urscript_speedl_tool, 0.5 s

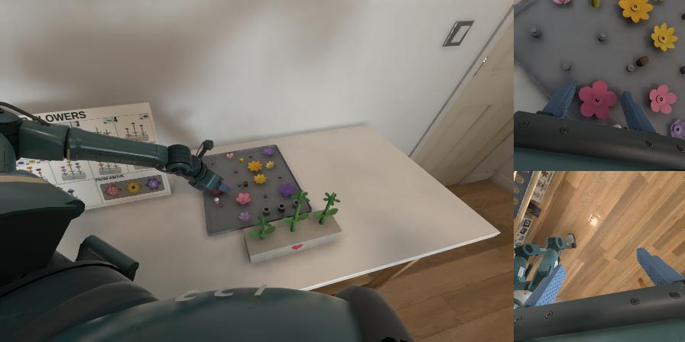R 575 209 -139, 0 100 0, 90 0 -44, 110. L -131 508 460, 31 87 39, 77 0 -63, 70. Base. Head 26 44. Camera 1358, 0 70 72, 100 0 0

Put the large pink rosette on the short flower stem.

speedl(in_tool([0.000, 0.000, 0.000, 0.00, 0.00, 0.00]), a=5) # right
rq_move(0) # right
speedl(in_tool([-0.002, 0.000, 0.004, 0.01, 0.00, -0.02]), a=5) # left
rq_move(131) # left
set_base([0.000, 0.000, 0.000])
set_head([0.00, 0.00])
